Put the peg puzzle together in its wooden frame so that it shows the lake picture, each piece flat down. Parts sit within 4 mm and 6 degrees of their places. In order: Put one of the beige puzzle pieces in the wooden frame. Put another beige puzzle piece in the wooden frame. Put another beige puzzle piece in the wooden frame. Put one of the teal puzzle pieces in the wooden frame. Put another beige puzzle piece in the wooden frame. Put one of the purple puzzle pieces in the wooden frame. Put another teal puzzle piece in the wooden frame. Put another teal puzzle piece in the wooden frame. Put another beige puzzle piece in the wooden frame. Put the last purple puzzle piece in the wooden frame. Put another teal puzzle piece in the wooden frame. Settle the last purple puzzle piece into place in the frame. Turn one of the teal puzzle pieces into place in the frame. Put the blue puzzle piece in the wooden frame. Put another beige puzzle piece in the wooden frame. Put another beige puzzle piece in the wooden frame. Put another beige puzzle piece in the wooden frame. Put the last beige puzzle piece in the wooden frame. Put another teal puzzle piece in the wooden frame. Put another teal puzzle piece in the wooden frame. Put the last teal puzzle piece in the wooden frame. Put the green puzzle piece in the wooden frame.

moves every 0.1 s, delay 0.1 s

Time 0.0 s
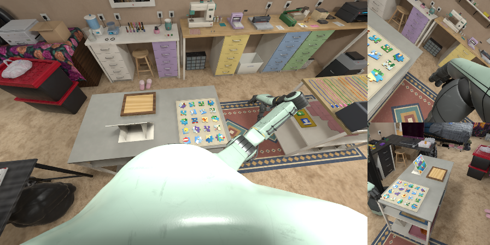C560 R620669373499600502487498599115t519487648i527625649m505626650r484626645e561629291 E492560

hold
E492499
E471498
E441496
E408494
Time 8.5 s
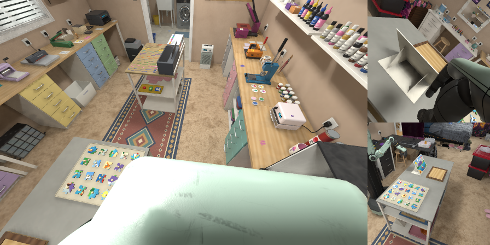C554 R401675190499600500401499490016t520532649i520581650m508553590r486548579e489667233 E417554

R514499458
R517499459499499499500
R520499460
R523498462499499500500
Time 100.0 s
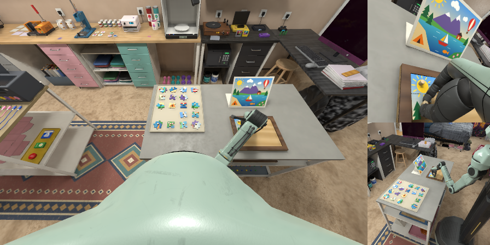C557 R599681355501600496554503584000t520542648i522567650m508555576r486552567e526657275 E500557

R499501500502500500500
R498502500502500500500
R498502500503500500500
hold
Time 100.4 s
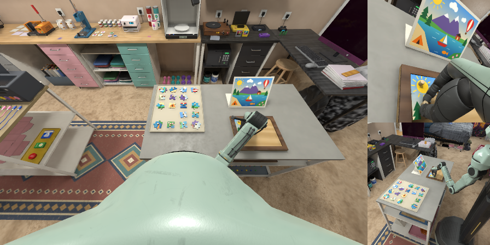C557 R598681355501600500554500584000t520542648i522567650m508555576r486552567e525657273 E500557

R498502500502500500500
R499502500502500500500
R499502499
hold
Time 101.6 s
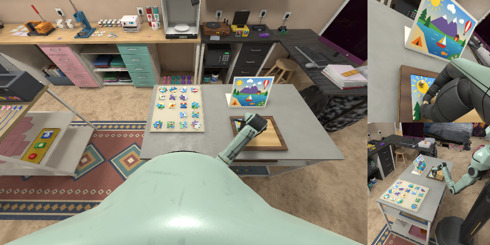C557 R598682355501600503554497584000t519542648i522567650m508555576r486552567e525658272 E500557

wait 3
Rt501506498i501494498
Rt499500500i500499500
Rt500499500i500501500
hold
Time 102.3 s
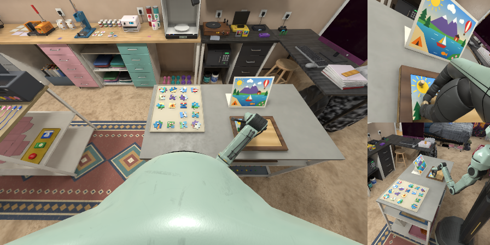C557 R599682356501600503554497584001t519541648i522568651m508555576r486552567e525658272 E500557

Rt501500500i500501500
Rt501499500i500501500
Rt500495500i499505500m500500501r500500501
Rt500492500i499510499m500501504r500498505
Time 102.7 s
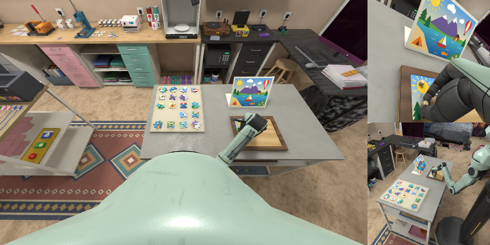C557 R599682356501600503554497584004t519539648i522570650m508555576r486552567e525658272 E500557

Rt500494500i499508499m500498508r500499506
Rt500498500m500498509r500499506
Rt500501500m500498507r500499506
Rm500500503r500498505
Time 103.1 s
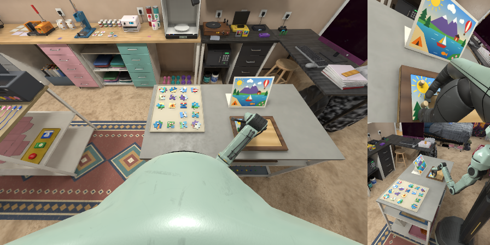C557 R599682356501600503554497584012t519534648i521578650m508552586r486550575e525658272 E500557

Rm500500503r500498504
R499500500r500499503
Rm499500502
R499500500m499500502
hold
Rm500500501
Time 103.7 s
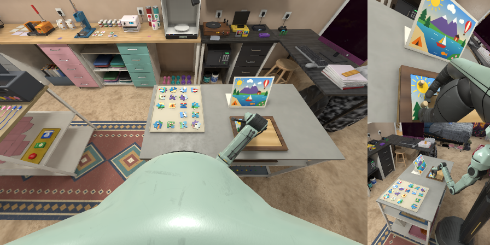C557 R599682355501600503554497584012t519534648i521578650m508552590r486548580e525658272 E500557

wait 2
R498497500
R498493501
R499489501
R498487500500499500500
R497488500500496500500
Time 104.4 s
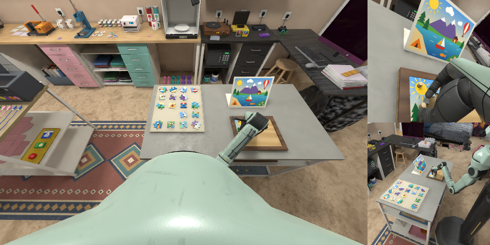C557 R598678356501600503554497584012t519534648i521578650m508552590r486548580e526657273 E500557

R494491500500492500500
R484493501500488500500
R473495502500485500500
R463496502500484500500
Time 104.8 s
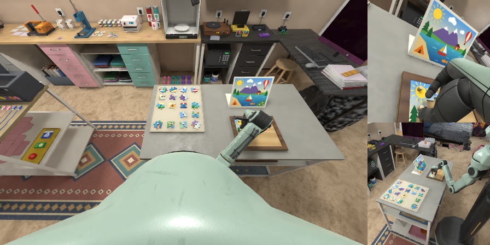C557 R594674356501600503541497591012t519535648i521578650m508552590r486548580e526657273 E500557

R455497502500484500500
R452498503499485501500
R451499504499485501500
R450500505500486501500
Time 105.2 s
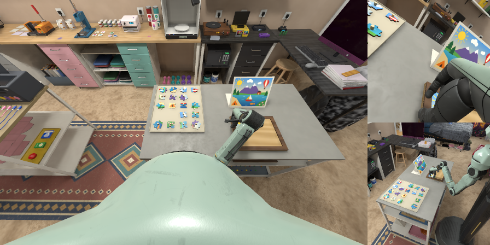C557 R575672358501600503519497598012t519535648i521578650m508552590r486548580e520660272 E500557

R450500505500486501500
R450500505500486501500
R451500505500486501500
R452501505499485501500
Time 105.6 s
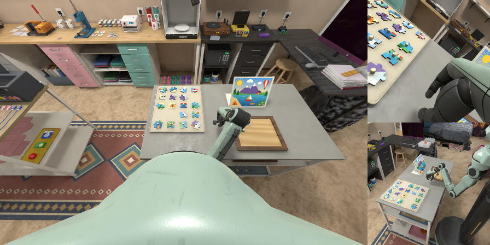C557 R553671360500600503497497600012t519535648i521578650m508552590r486548580e513661270 E500557

R453502507499484501500
R454502511500483500500
R453502514500483500500
R453501516500484501500
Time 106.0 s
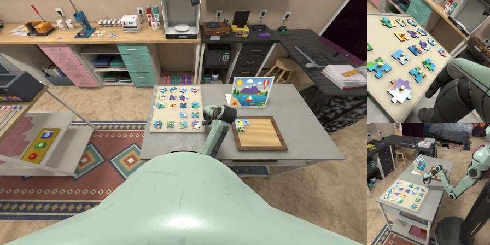C557 R532672364500600503473498596012t519535648i521578650m508552590r486548580e509662272 E500557

R454501518500485501500
R455502521500486501500
R456503523500487501500
R457502524500487501500
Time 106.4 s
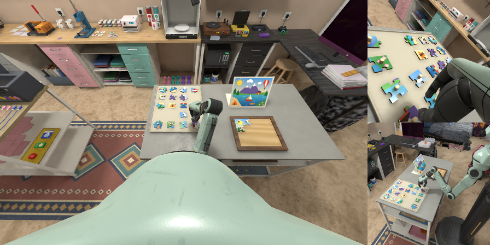C557 R512672373499600502452498588012t519535648i521578650m508552590r486548580e506660279 E500557

R457502524500486500500
R457502525500487500500
R458502527501487501500
R459502527501487501500
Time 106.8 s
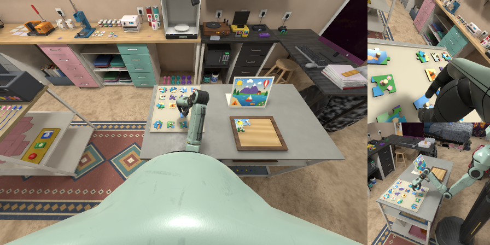C557 R493672383499600501435499576012t519535648i521578650m508552590r486549580e502655289 E500557

R460502527500487501500
R460502528500486500500
R461503529501485500500
R461504528501485501500
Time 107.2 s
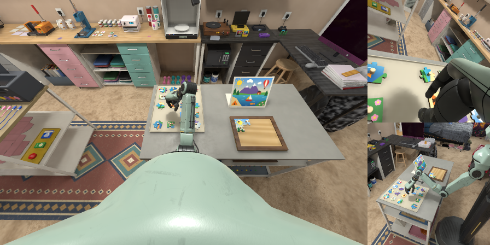C557 R475673395499600500420499560012t519535648i521578650m508552590r486549580e497648302 E500557

R462504528501484501500
R466505526501483500500
R470505523501484500500
R477505519501484501500
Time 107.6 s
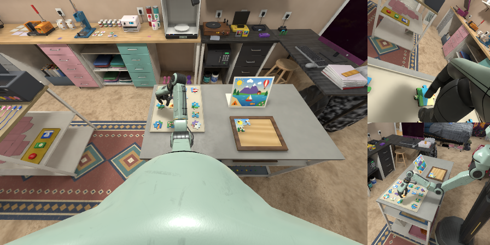C557 R459675406499600500408499538012t519535648i521578650m508552590r486549580e491636316 E500557

R482505515501485501500
R489505510500487500500
R493505506500490500500
R496508503501493501500
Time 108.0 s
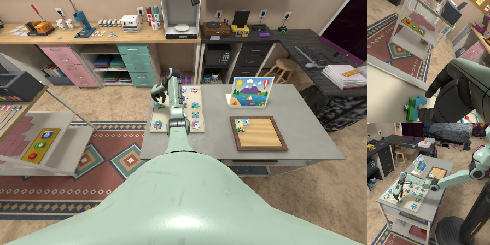C557 R451676411499600499401499517012t519535648i521578650m508552590r486549580e488626325 E500557

R499511501501496500500
R500512501
R499512501500500500500
R499510500
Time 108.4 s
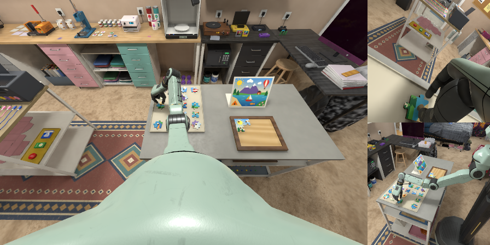C557 R451680412498600500401498512012t519535648i521578650m508552590r486549580e488625326 E500557

R499508501
R499507501
R499506501
hold
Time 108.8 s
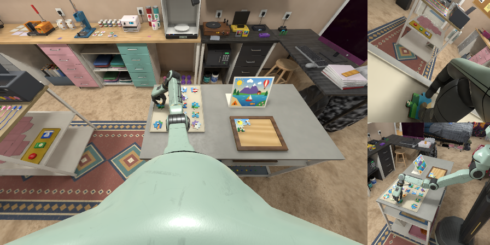C557 R451683412498600500401498512012t519535648i521578650m508552590r486549580e488625326 E500557

hold
hold
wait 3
R500502500
hold
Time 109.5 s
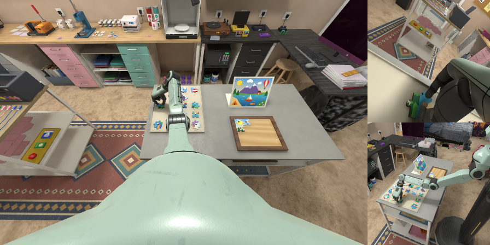C557 R451684412498600500401498512012t519535648i521578650m508552590r486549580e488625326 E500557

hold
hold
R499503501t500503500i500499500
Rt500504500i500497500
R500502501
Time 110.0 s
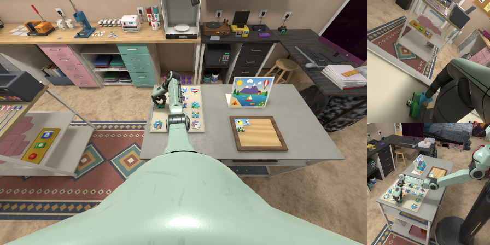C557 R451684412498600500401498512010t519536648i521578650m508552590r486549580e488625326 E500557

Rt500503500
Rt500503500i500497500
Rt500503500
Rt500503500i500497500
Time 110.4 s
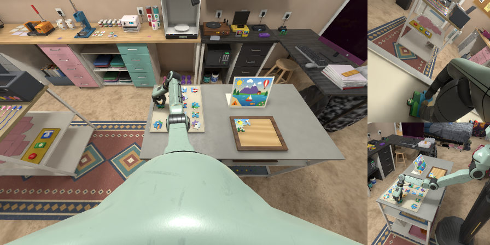C557 R451684412498600500401498512004t520540648i521575650m508552590r486549580e488625326 E500557

Rt500503500i500497500
R498498501t500503500i500497500
R498494501t500503500i501497500
R499490500t500504500i501496500
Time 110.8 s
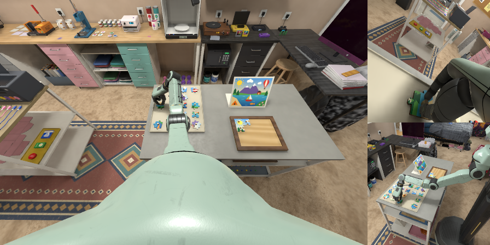C557 R451683412498600500401498512000t520543649i521572650m508552590r486549580e488625326 E500557

R499488499t500503499i500497499m500500499r500500499
R500488500499504500500t501507497i501493497m500500496r500500497
R500490500499508500500t501511496i501489496r500500496
R502494497500512500500m500500496
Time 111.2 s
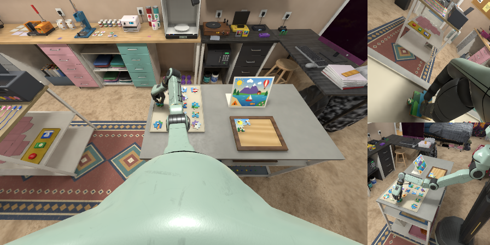C557 R451678412498600500401498516000t520544648i522570649m508552587r486549578e489627325 E500557

R504497495500516500500m500500496r500500497
R507498493500518500500m500500496r500500497
R510498491500519500500m500500496r500500497
R513499488500519500500m500500496r500501497
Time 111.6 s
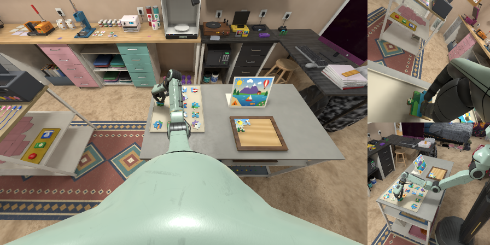C557 R455675410498600501408498540000t520544648i522570649m508553582r486549574e490637315 E500557

R515499486500518499500m500500496r500501497
R518499485499518499500
R520499484499519500500m500501497r500501497
R521499482500518500500
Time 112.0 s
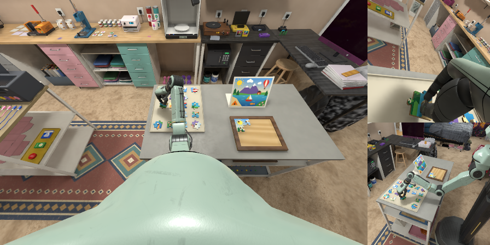C557 R463674404498600501424498564000t520544648i522570649m508553578r486550571e493647304 E500557

R522499480500518499500
R524500479499518499500m500500499r500502498
R526500478499518500500
R528500477499518500500
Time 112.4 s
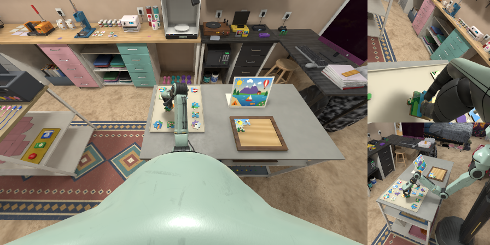C557 R475673394498600502445498583000t520544648i522570649m508554576r486552568e495654292 E500557

R529500477499518499500
R530500477499518499500
R531500476499518499500
R532501476499519499500
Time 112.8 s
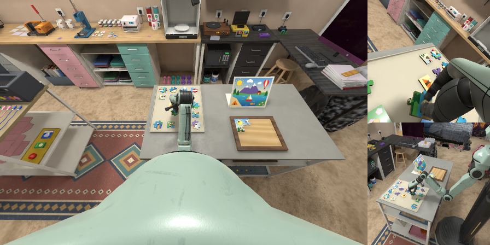C557 R489672384498600502470497595000t520544648i522570649m508554576r486552567e497660280 E500557

R532501476499519499500
R533501476499518499500
R533502477499518499500
R534502478499518499500
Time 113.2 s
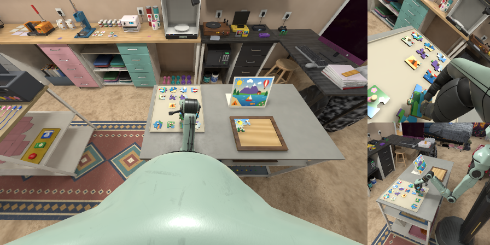C557 R505671372499600502499498600000t520545648i522570649m508554576r486552567e499663270 E500557

R534501480499518499500
R533501481499518499500
R533502481499518499500
R533502482499519499500
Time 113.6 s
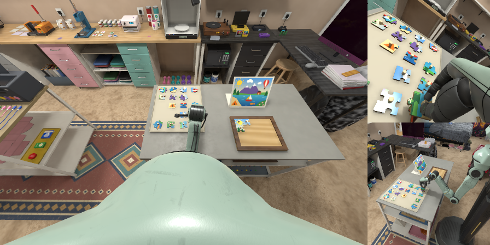C557 R520671362499600503527498596000t520545648i522570649m508554576r486552567e500664263 E500557

R532502484499519499500
R531502486499518499500
R531501488499518499500
R529501490499518499500
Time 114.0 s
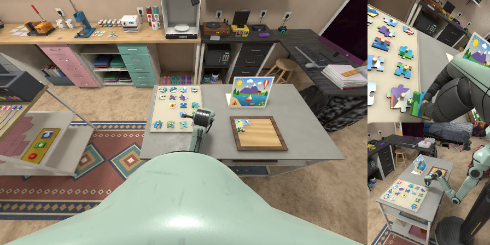C557 R535671354500600503553498585000t520545648i522570649m508554576r486552567e501665261 E500557

R529501492499519499500
R530502493499519499500
R532502493499518499500
R535501493499518499500
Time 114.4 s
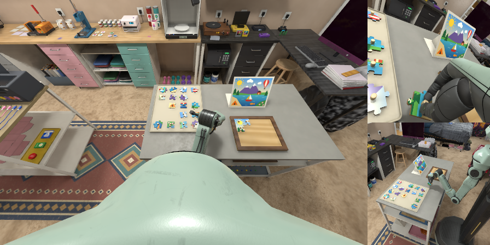C557 R549671350500600502575498566000t520545648i522570649m508554576r486552567e503664263 E500557

R537501493499519499500
R538502493499519499500
R539502493499518499500
R540502494500518499500
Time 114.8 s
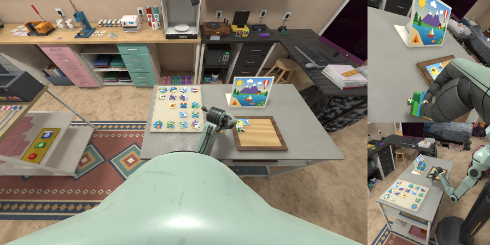C557 R565672345501600501590499543000t520545648i522570649m508554576r486552567e507663268 E500557

R539503494500519499500
R538503495499519499500t502511497
R536502496499518499500
R532502496500518499500
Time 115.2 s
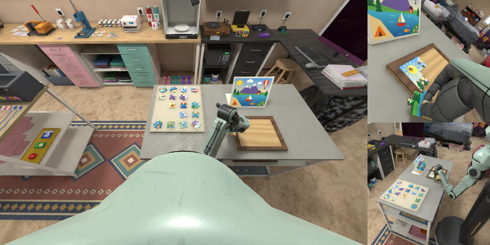C557 R582672342501600501599499515000t520545648i521570650m508554576r486552567e514660274 E500557

R528503497500518499500
R523504497499518499500
R518504498499517499500
R512504499500515499500
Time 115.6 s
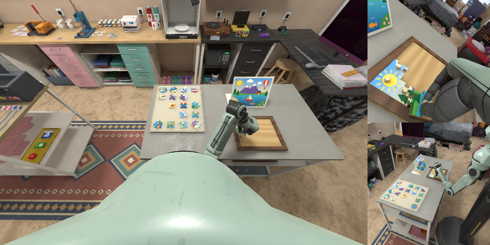C557 R594673340502600500599498488000t520545648i521570650m508554576r486552567e519657280 E500557

R508503500500513499500
R504503500500510500500
R501503500500507500500
R499505500499504499500
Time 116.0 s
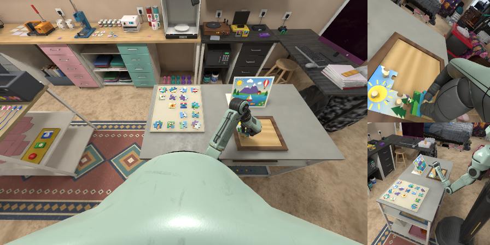C557 R597675340502600501595499470000t520545648i521570650m508554576r486552567e521655283 E500557

R499508500
R499509500500500500500
R499508500
R499507500
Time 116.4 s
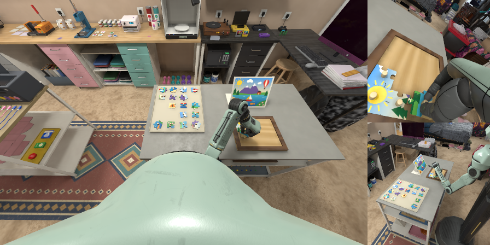C557 R597678340502600500595498468000t520545648i521570650m508554576r486552567e521655283 E500557

R499505501
hold
hold
R499501500
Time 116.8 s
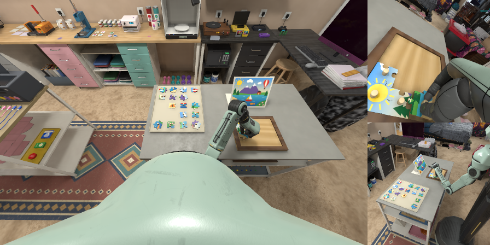C557 R597679340502600500595498468000t520545648i521570650m508554576r486552567e520656282 E500557

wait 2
R498500500
R498500500500499499500
R498501500500498499500
R497502500500498499500
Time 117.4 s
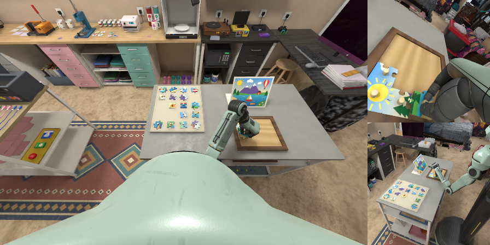C557 R597679340503600500595497469000t520545648i521570650m508554576r486552567e520656282 E500557

R497502499500497498500
R497502499499497498500
R497502499499497498500
hold
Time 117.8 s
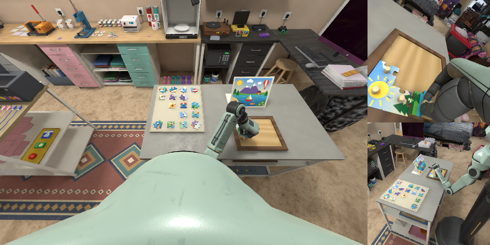C557 R596680339505600499596495473000t520545648i521570650m508554576r486552567e518657280 E500557

R498501500500499499500
hold
R498501500500499500500
hold
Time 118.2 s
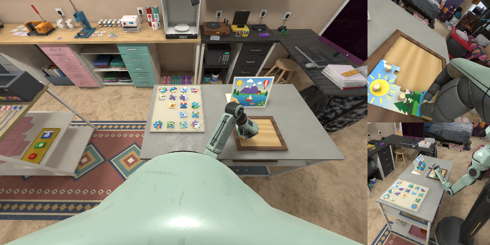C557 R596680339506600500596494474000t520545648i521570650m508554576r486552567e518658279 E500557

hold
R499501500500500499500
hold
hold
